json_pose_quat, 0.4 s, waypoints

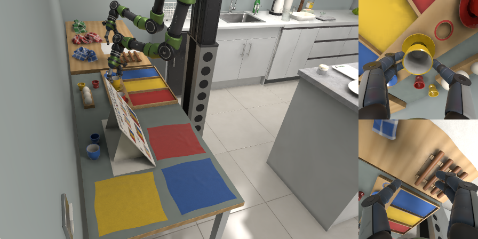R 402 -475 978, -1 0 -100, -71 -70 0, 70, tips 0 -44 146, 12 43 147, -12 43 147. L 426 -32 899, 2 -2 -100, 64 76 0, 51, tips 0 34 145, 12 -35 147, -12 -33 146. Base. Camera 504 1455 1685, -27 -76 -60, -96 28 8
{"right": {"position": [0.402, -0.475, 0.978], "rotation": [0.001, -0.923, 0.385, 0.004], "gripper": 0.070, "thumb": [0.000, -0.044, 0.146], "index": [0.012, 0.043, 0.147], "middle": [-0.012, 0.043, 0.147]}, "left": {"position": [0.426, -0.032, 0.899], "rotation": [0.016, 0.343, 0.939, -0.007], "gripper": 0.051, "thumb": [0.000, 0.034, 0.145], "index": [0.012, -0.035, 0.147], "middle": [-0.012, -0.033, 0.146]}, "base": [0.000, 0.000, 0.000]}

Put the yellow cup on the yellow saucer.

{"right": {"rotation": [0.000, -0.923, 0.385, 0.003]}, "left": {"position": [0.426, -0.031, 0.891], "gripper": 0.037, "thumb": [0.000, 0.026, 0.144], "index": [0.012, -0.027, 0.146], "middle": [-0.012, -0.027, 0.146]}}
